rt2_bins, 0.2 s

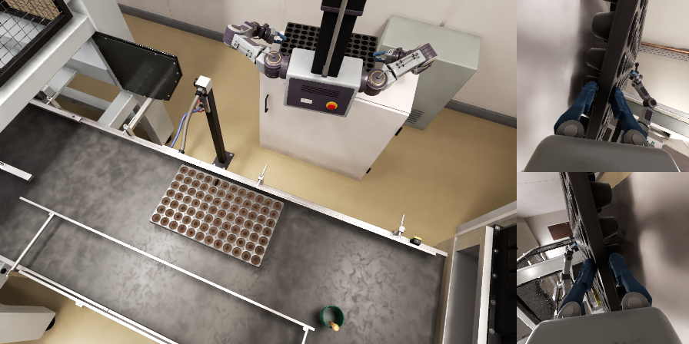R 440 -277 86, 27 88 -39, -1 -40 -91, 19. L 451 250 85, 22 -88 -41, -1 -43 90, 17. Base. Camera -954 51 1266, 42 10 -90, 23 -97 0

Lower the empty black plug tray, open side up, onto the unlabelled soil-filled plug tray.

0 117 132 153 128 128 129 254 114 132 153 129 128 130 254 128 128 128
